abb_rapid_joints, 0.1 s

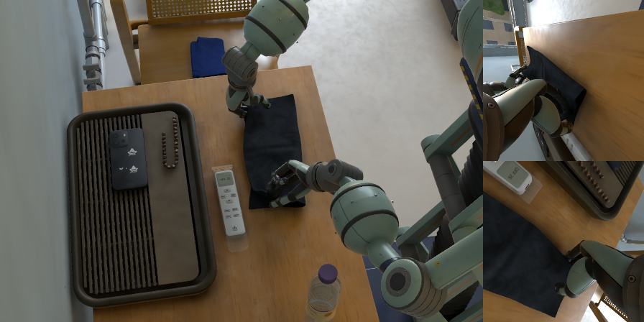R joints 56 48 -84 80 63 -79 40, 465 -353 34, -68 -13 -72, 73 -18 -65, 23, tips 15 28 124, 24 65 126, 6 66 125, -10 40 66. L joints 45 12 -93 91 4 -52 -18, 475 -97 31, 77 14 -62, 10 94 33, 26, tips 15 -27 124, 25 -68 126, 6 -67 125, -10 -40 66. Torso joints 483. Camera 691 818 1578, -8 -55 -83, -99 15 0
T_ROB_R: MoveAbsJ [56.4,47.6,-84.4,79.6,62.9,-78.6,40.3], vmax, fine, tool0;
T_ROB_R: g_MoveTo 22.7;
T_ROB_R: Set_thumb [15.2,27.7,124.3];
T_ROB_R: Set_index [23.6,65.2,125.6];
T_ROB_R: Set_middle [6.4,65.6,125.2];
T_ROB_R: Set_ring [-10.0,40.3,66.0];
T_ROB_L: MoveAbsJ [45.0,12.4,-93.3,91.2,3.8,-51.6,-18.3], vmax, fine, tool0;
T_ROB_L: g_MoveTo 25.9;
T_ROB_L: Set_thumb [15.3,-26.6,124.3];
T_ROB_L: Set_index [24.6,-68.3,126.5];
T_ROB_L: Set_middle [5.9,-66.8,125.0];
T_ROB_L: Set_ring [-9.7,-40.1,65.7];
Set_torso [483.1];

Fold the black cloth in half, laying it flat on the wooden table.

T_ROB_R: MoveAbsJ [57.3,46.5,-83.8,77.2,63.8,-78.8,37.9], vmax, fine, tool0;
T_ROB_R: g_MoveTo 23.0;
T_ROB_R: Set_thumb [15.2,27.8,124.3];
T_ROB_R: Set_index [23.7,65.3,125.7];
T_ROB_R: Set_middle [6.4,65.5,125.1];
T_ROB_R: Set_ring [-10.0,40.3,66.1];
T_ROB_L: MoveAbsJ [45.4,13.5,-93.2,92.8,4.4,-52.2,-18.5], vmax, fine, tool0;
T_ROB_L: g_MoveTo 25.5;
T_ROB_L: Set_thumb [15.4,-26.7,124.3];
T_ROB_L: Set_index [24.3,-67.4,126.0];
T_ROB_L: Set_middle [5.7,-67.5,124.8];
T_ROB_L: Set_ring [-9.8,-40.0,65.7];
